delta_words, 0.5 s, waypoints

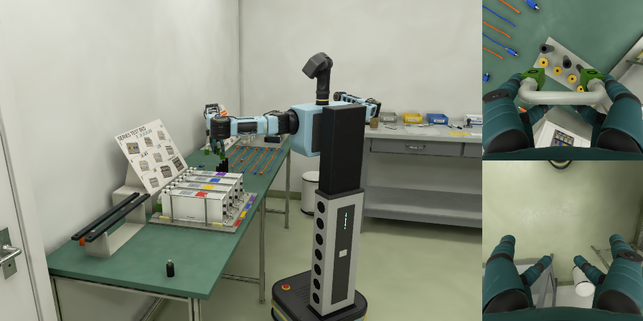R 629 556 2418, -3 100 -9, -94 0 35, 112, tips 19 -74 128, 19 73 128, -19 25 130, -19 -25 130. L -133 548 1942, 8 100 4, 30 1 -95, 107, tips 19 61 131, 19 -62 131, -19 -16 127, -19 16 127. Base. Camera 725, 0 30 95, 100 1 0

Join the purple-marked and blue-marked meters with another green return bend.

R right 0 tipaway 0t500501500i500499500m500500500r500500500 L left 142 up 49 near 166 cw 25 close 14t500485503i500526504m500500500r500499500 B500500500
